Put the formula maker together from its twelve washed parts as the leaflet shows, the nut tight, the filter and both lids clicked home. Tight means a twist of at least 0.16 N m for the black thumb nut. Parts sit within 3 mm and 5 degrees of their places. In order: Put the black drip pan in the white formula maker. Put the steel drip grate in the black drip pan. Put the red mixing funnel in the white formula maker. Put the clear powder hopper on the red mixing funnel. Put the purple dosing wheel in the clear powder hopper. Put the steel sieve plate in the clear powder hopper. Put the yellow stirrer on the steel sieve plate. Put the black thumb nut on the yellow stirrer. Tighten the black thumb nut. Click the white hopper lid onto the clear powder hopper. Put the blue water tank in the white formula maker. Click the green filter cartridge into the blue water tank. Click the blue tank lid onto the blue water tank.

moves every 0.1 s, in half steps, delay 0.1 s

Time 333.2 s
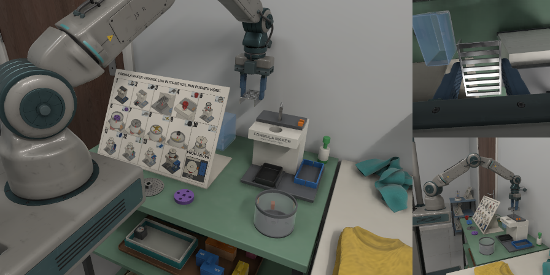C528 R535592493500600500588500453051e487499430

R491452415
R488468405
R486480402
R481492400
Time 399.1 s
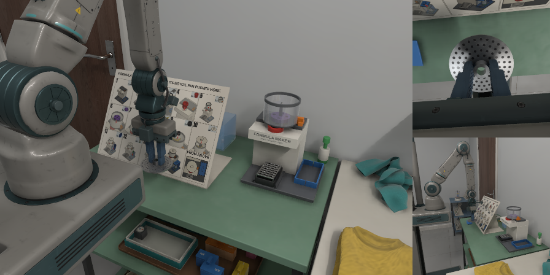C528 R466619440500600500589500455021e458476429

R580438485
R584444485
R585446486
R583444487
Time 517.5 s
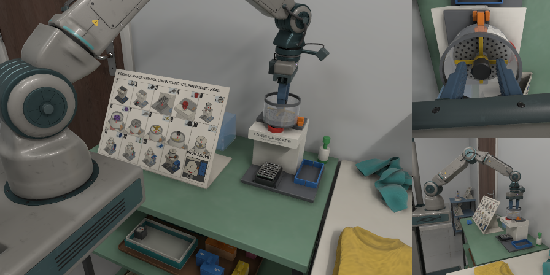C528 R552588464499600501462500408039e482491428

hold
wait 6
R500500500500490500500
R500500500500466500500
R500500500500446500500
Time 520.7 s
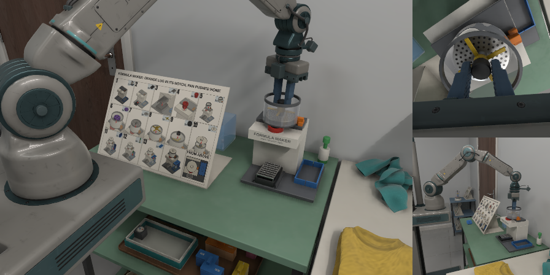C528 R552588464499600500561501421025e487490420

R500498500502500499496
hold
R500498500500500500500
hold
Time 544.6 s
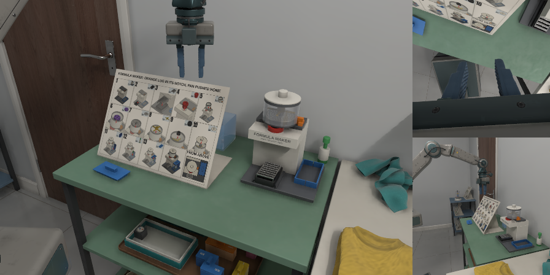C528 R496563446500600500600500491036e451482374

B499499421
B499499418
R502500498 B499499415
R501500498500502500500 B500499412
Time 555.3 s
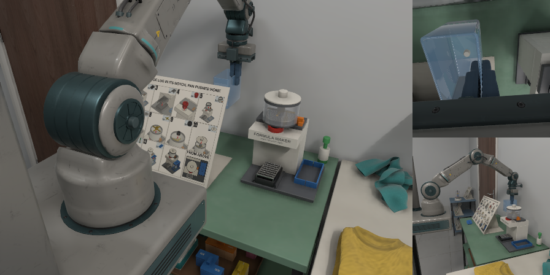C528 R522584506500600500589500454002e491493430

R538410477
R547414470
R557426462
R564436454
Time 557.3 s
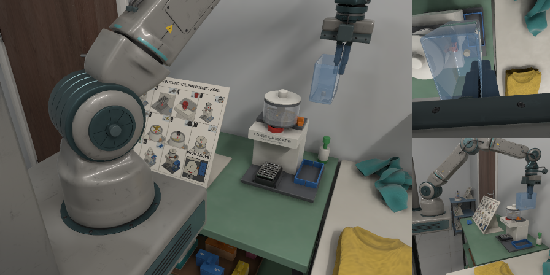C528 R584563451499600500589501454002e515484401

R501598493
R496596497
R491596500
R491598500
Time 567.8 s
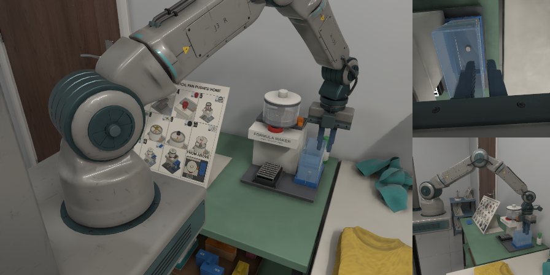C528 R583615450500600500589500455015e527504409

R516470523505488497510
R524478539509482496500
R531486554513476496506
R534496564515472495500
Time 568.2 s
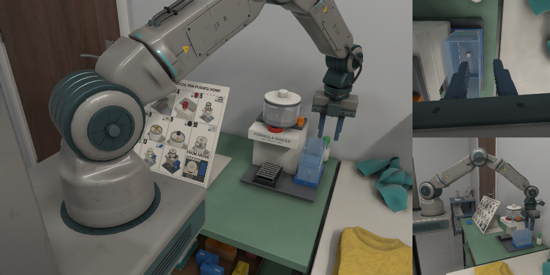C528 R587609458502600506594500466038e527504408

R531510567515472495500
R527520567516476496500
R523528564514480497500
R519534551510486497500
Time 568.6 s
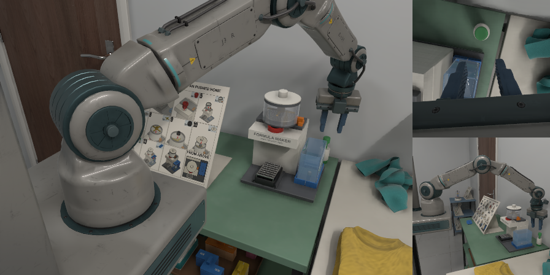C528 R593612471502598517599500483038e532515410

R510536538506490499505
R504532525
R504524516504498498497
R502512508
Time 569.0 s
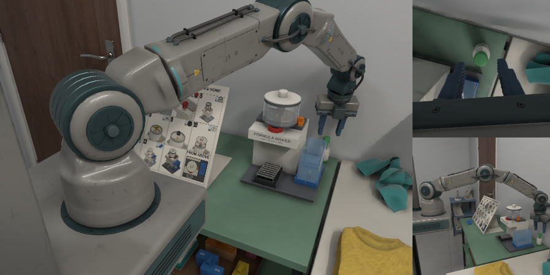C528 R595619477502598520599500488040e534524412

hold
hold
hold
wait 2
R501508502500500500503
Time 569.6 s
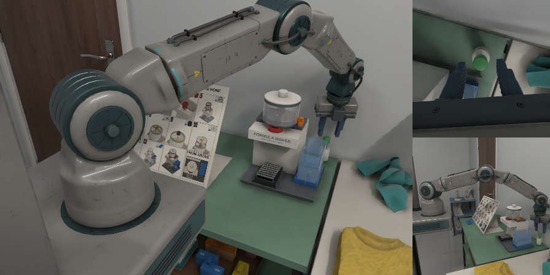C528 R595619478503598521599500488040e534525412

R500516504500500500496
R501526506
R501530506
R500532504
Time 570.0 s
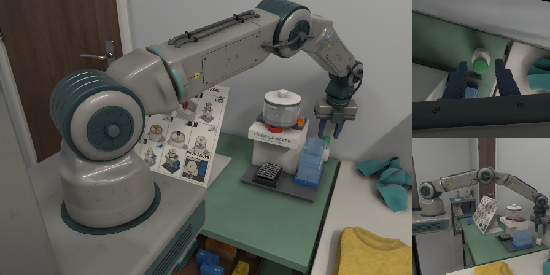C528 R595623478503598521599500488036e534529414

R500524504
R499518503
R499512503500500500503
hold
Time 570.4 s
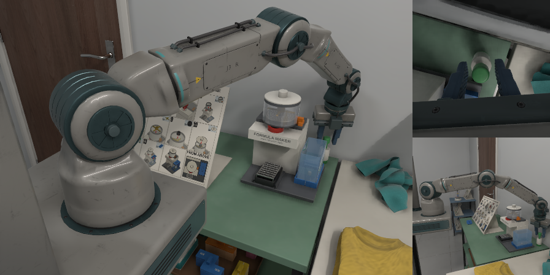C528 R595628479503598521599500488036e535532414

R500502500500500500495
R500500500
R500500500500500500492
hold
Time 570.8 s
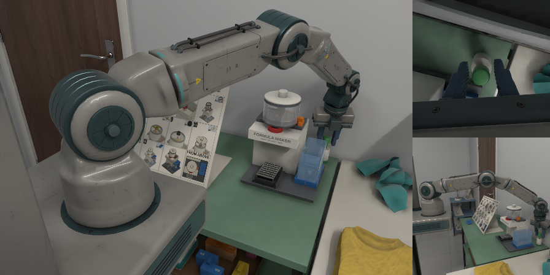C528 R595628479503598521599500488034e535533414

R500500500500500500492
hold
R500500500500500500492
hold
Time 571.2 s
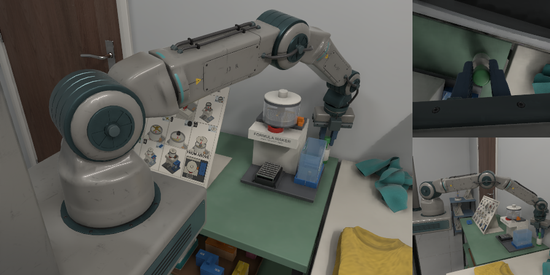C528 R595628479503598521599500488021e535533414

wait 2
R500484500
R500468500500498500500
R502446499500496500500
R500434500501494502500
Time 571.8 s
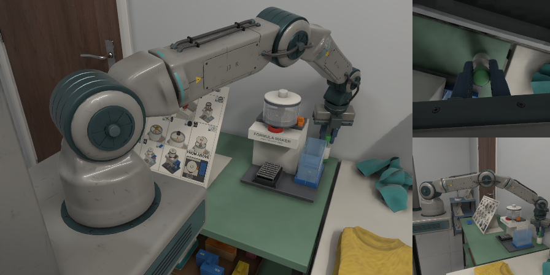C528 R595624479502598521599500489020e534529414

R500424500501488502500
R496424497500482500500
R495426494500474500500
R492430493500468500500
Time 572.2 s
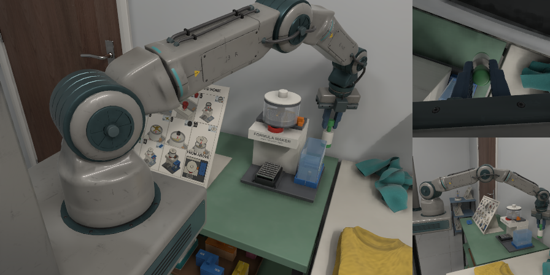C528 R595609479500598521600500499020e533520411

R493440490500466500500
R492450488500464500500
R487464484500464500500
R487472482500464500500
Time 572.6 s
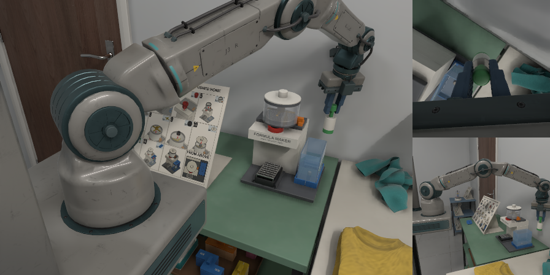C528 R593598477495598520597500524020e534515408

R484478477498464501500
R481482476498464501500
R479484472500464500500
R478486469500464500500
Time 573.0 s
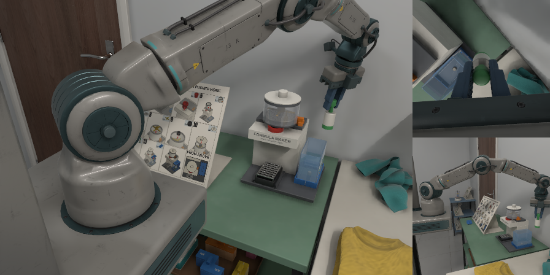C528 R590594473491598518590500545020e534512405

R477488467500464500500
R476494465500464500500
R474498466501464502500
R475502463500464500500
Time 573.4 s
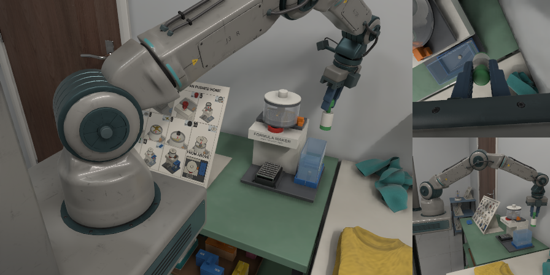C528 R586592467487598516575500566020e534506399

R472504462500464500500
R473508460500464500500
R472518462500468500500
R475534463500474500500
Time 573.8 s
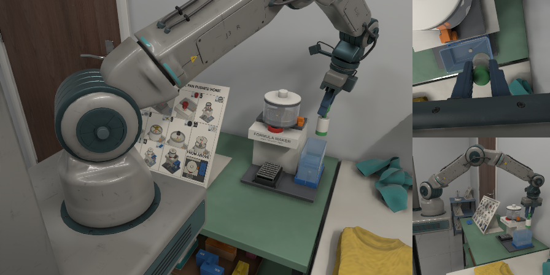C528 R580593458483598512553499585020e534500393

R480554474500484500500
R489564487
R495564498
R498554501
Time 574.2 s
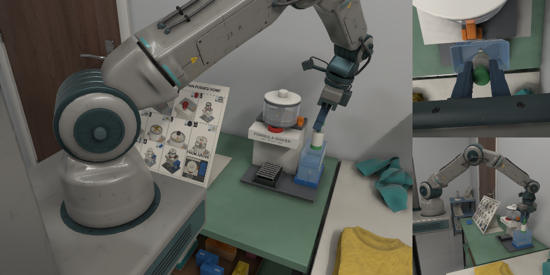C528 R576602453482598510545499589020e535502391

R498538501
R500526500
R500512500
hold
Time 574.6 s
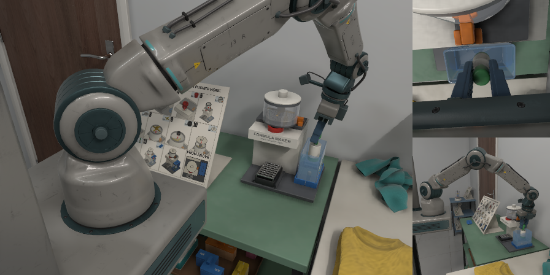C528 R576611454482598510545499589020e537506393

hold
R497504499
R497512499
R496518497
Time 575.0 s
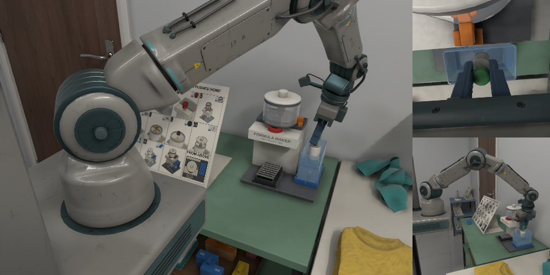C528 R576613453482598510545499589020e537507393

R496522497
R497524499
R498524501
R501522502
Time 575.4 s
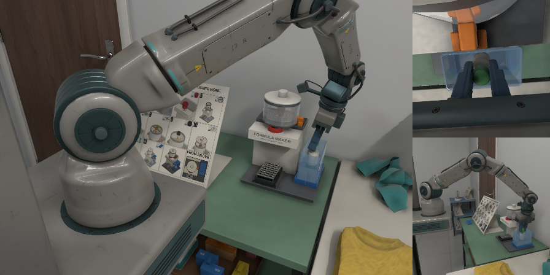C528 R575617453482598510545499589020e538509394

R500518500
R500512500
R500506500
hold
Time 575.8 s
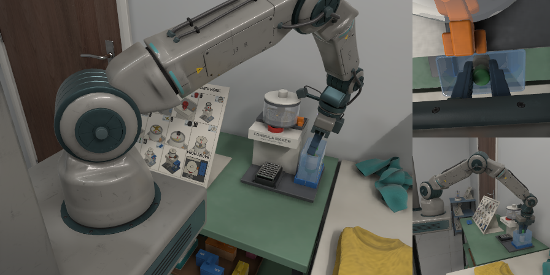C528 R575620453482598510545499589020e539511394

R500502500
hold
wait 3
R500502500
R500504500
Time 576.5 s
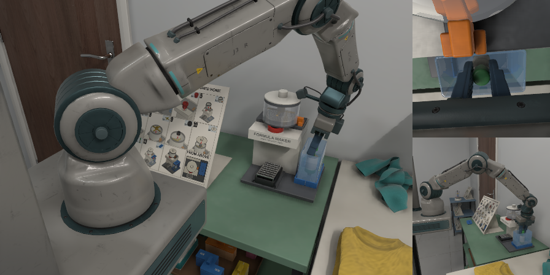C528 R575621453482598510545499589020e539511394

hold
R500504500
R499504498
R499504498
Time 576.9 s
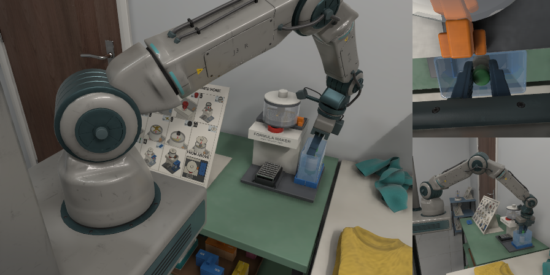C528 R575621453482598510545499589020e539512394

R500502500
R500502500
R500504500
R500504500
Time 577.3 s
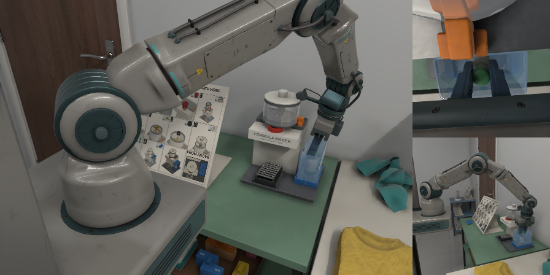C528 R575622453482598510545499589020e539512394

R500504500
R500504500
R500504500
R500500500
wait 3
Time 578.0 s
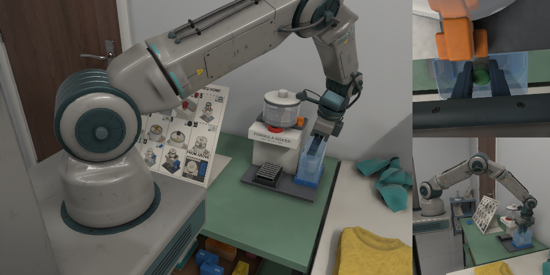C528 R575623453482598510545499589020e540513394

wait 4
R500502500
hold
R500504500
hold
hold
R500506500
R500508500
hold
R500508500
hold
R498510501
hold
R498510501
hold
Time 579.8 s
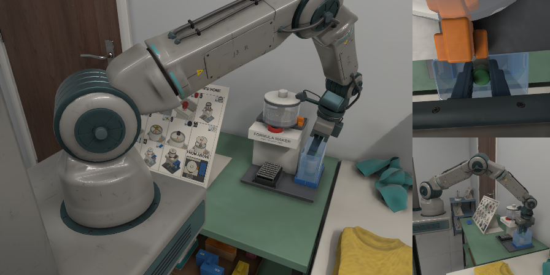C528 R575623453482598510545499589020e540513395

R498512501
hold
R500514500
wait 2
R500512500
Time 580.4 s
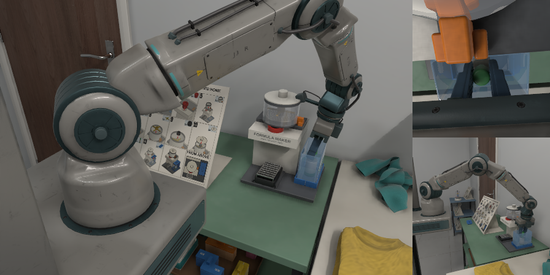C528 R575624453482598510545499589020e540514395

R500512500
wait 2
R500508500
R500506500
R500504500
R500502500
R500500500
R500498500
hold
R500496500
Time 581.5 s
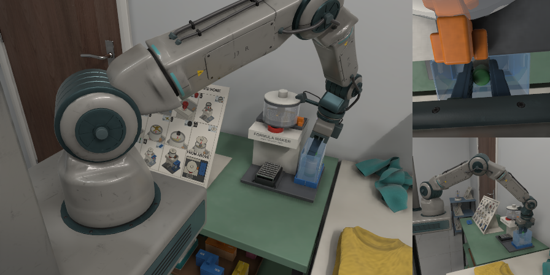C528 R575624453482598510545499589020e540513395

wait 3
R500500500
hold
R500502500
R500502500500500500515
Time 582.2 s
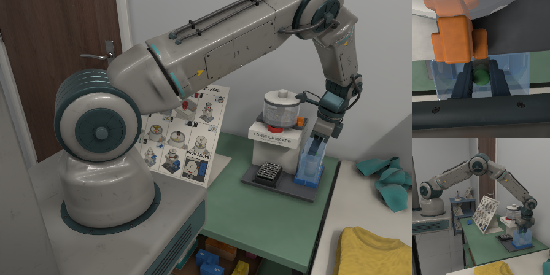C528 R575624453482598510545499589020e540513395

R500502500500500500514
hold
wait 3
R499498498
R499488498
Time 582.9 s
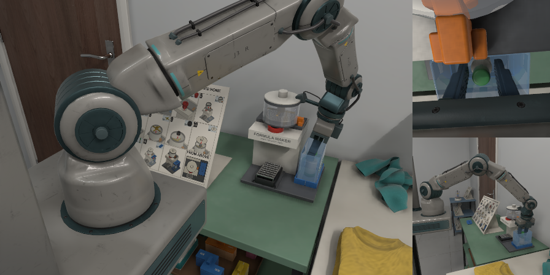C528 R575624453482598510545499589034e540514395

R500476500
R502462499
R504452498
R505448497
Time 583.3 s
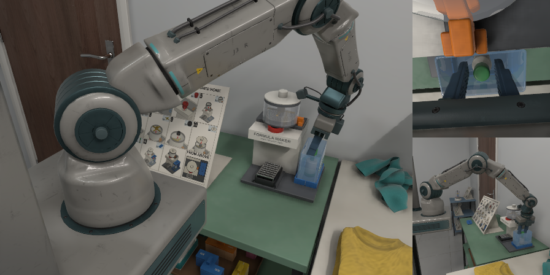C528 R575620453482598510545499589034e539511394

R504446496500500500503
R503434487499504498500
R500422478497508499505
R494424461496520497500
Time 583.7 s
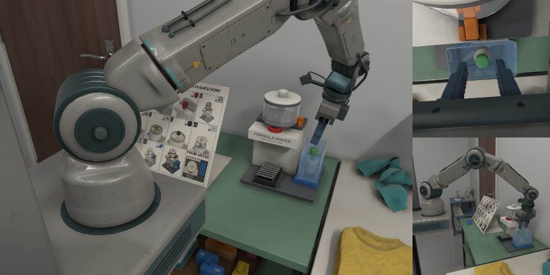C528 R576608452482598510546499589037e536503391

R486440445496528496503
R476456434495534494500
R466466436495536494500
R451474442494536496500
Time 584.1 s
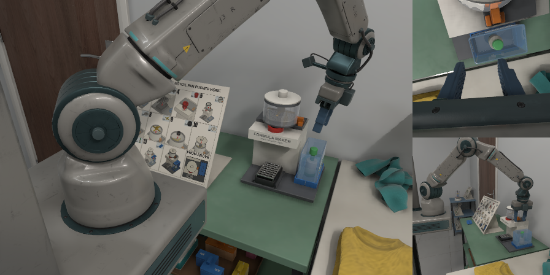C528 R573595442487599510561500579044e529489384

R437478449494534496505
R423480458494534496500
R415484469496536496500
R413490478496536497500
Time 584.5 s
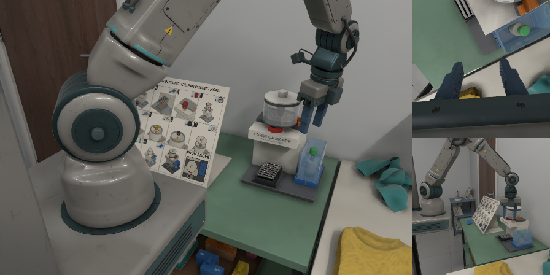C528 R561590431493599509579500562049e516475380

R415498482495534498504
R412502490495534498500
R408504499495534498500
R405508507496532500500
